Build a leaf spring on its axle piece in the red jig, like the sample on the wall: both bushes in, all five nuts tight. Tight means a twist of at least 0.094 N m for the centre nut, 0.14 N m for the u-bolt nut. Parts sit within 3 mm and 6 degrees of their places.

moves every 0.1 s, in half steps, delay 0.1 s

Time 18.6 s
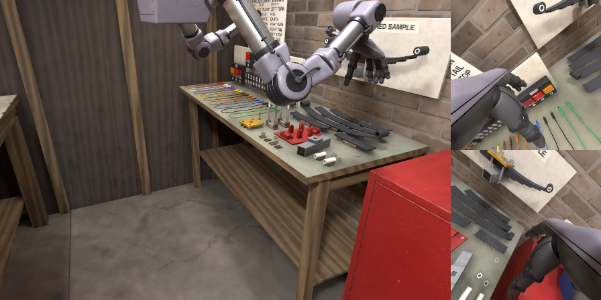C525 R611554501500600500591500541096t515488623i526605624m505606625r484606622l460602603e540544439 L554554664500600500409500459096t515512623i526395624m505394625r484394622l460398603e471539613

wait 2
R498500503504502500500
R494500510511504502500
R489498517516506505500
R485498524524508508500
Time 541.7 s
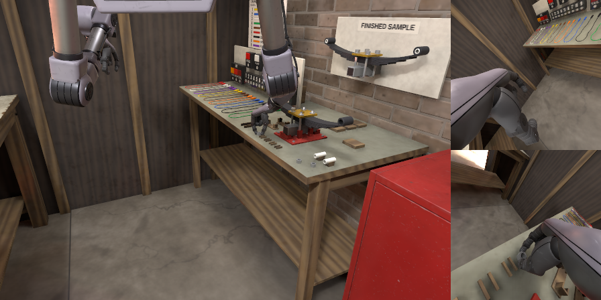C525 R538622563500600500424500564003t513533624i521558625m505543572r489540563l473538557e541547476 L389555554500600500500500400038t515490615i524418617m505457574r489460566l473462559e394551463

R499476502t504515495m500500497l500500498
R497446501m500500497r500500497l500500498
R502406501m500500497r500500497l500500498
R508378503500498500500
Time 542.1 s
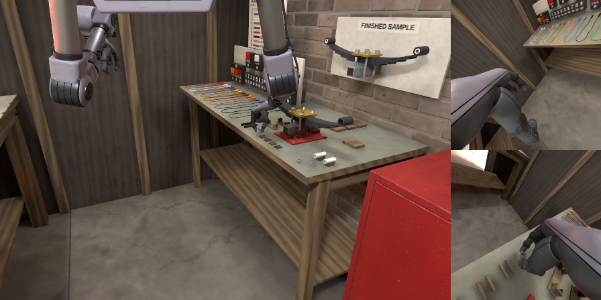C525 R538617563500600500424500564003t513533624i521558625m505543568r489540561l473538555e542548474 L389555554500600500500500400038t515490615i524418617m505457574r489460566l473462559e394551463

R527366498500494500500m500500497r500501497l500501498
R547376489499486502500
R580414482499474502500
R613456481499462502500m500501498r500501499l500501498
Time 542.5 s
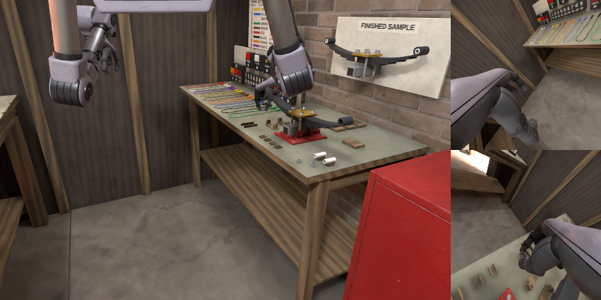C525 R542592562500600501421500561003t513533624i521558625m505543565r488541557l473539553e553545470 L389555554500600500500500400038t515490615i524418617m505457574r489460566l473462559e394551463

R636488479497456501500
R644498482499454502500
R645500483500454500500t505515496m500501499r500501499l500501500
R636500484500458500500
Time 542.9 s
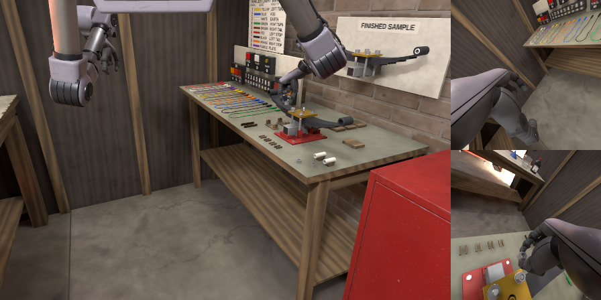C525 R572586558500600500405499531003t513533624i521558625m505544563r488542556l472539551e576529478 L389555554500600500500500400038t515490615i524418617m505457574r489460566l473462559e394551463

R601506486500468500500
R564514493498480499500
R527516498
hold
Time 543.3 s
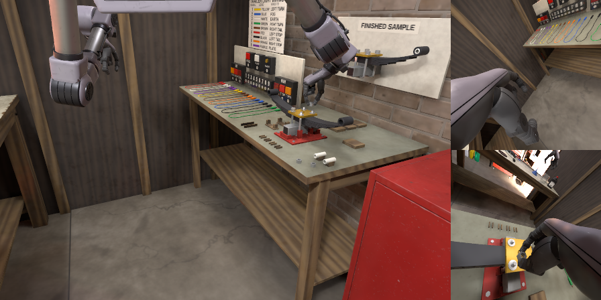C525 R590588555499600500401499512004t514533625i521558625m505545562r488543555l472540551e576523489 L389555554500600500500500400038t515490615i524418617m505457574r489460566l473462559e394551463

R501502503
R499500502
hold
R500498500500498500500
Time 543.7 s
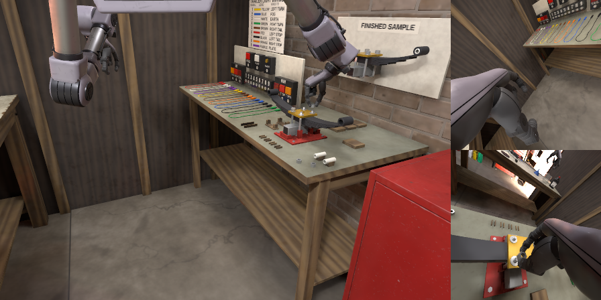C525 R591588556500600500401500512004t514533625i521558625m505545562r488543555l472540551e576523489 L389555555500600500500500400038t515490615i524418617m505457574r489460566l473462559e394551463

hold
hold
hold
R502502501
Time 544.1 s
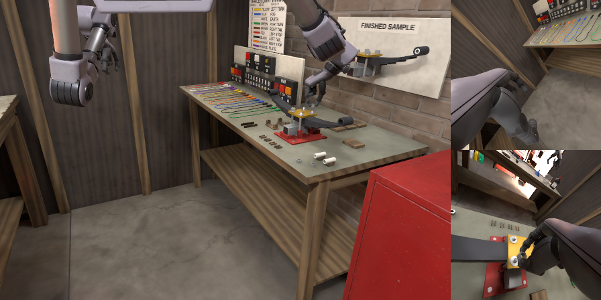C525 R591588556500600500401500511004t514533625i521558625m505545562r488543555l472540551e576523490 L389555554500600500500500400038t515490615i524418617m505457574r489460566l473462559e394551463

R501506503
R500510504
R498512503
R499512502501500498500
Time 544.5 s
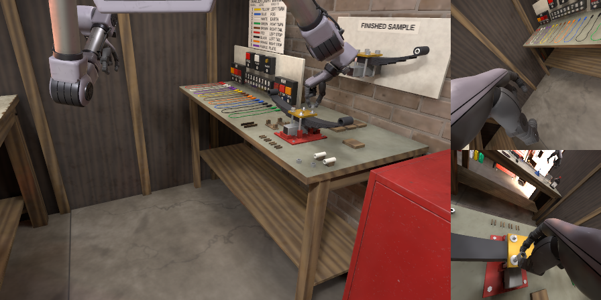C525 R591590556499600500401499511004t514533625i521558625m505545562r488543555l472540551e575523491 L389555554500600500500500400038t515490615i524418617m505457574r489460566l473462559e394551463

R500512500
R500512500
R502512501
R502512501t502514495
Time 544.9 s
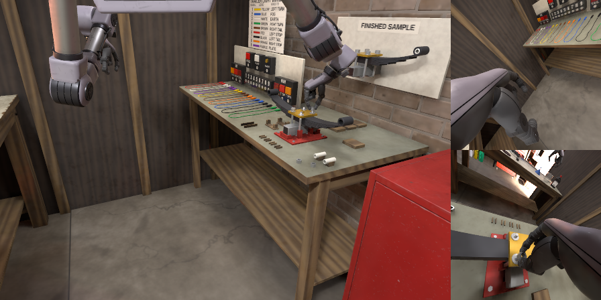C525 R591592557500600500401500511002t515534624i521557625m505545562r488543555l472540551e574523493 L389555555500600500500500400038t515490615i524418617m505457574r489460566l473462559e394551463

R498498499
R497494501
hold
hold
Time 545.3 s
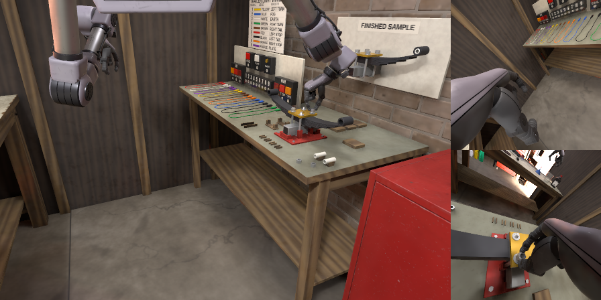C525 R591593556500600500401500511004t513532625i521558625m505545562r488543555l472540551e574523492 L389555554500600500500500400038t515490615i524418617m505457574r489460566l473462559e394551463

hold
hold
R501498498
R501486498
